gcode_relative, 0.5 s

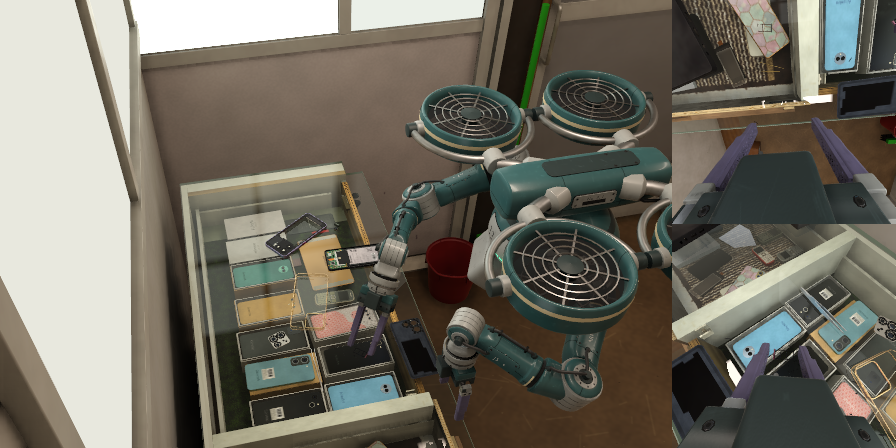R 469 74 27, 42 46 -79, 74 -68 0, 42. L 330 278 77, 0 0 -100, 0 -100 0, 80. Camera 737 997 1305, -16 -71 -68, -98 22 0

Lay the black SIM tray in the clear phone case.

T1 G91 G1 X0.3 Y-0.4 Z-10.2 A0.0 B0.0 C0.0 S29.0
